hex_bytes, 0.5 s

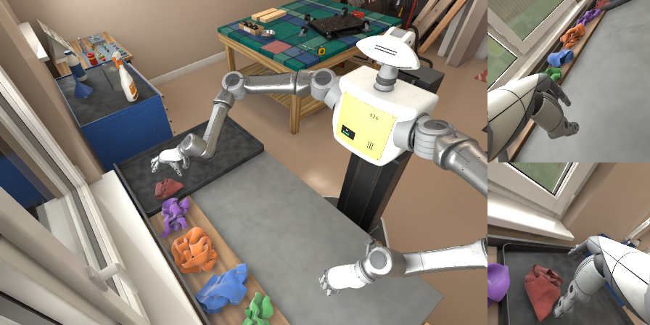R -419 939 875, -26 97 4, -95 -26 15, 104, tips 9 -10 133, 25 113 135, 6 113 136, -11 44 71. L 229 978 360, 0 100 0, 100 0 2, 23, tips 14 -23 134, 17 -79 136, 7 -47 80, -11 -44 72. Base. Camera 1061, -5 72 70, 100 7 0

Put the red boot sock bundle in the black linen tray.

7F48C38988627F281A2A481F89780A80278080780277E800800800800800800800800800800C5C800800800800800800800800800800800800800800800
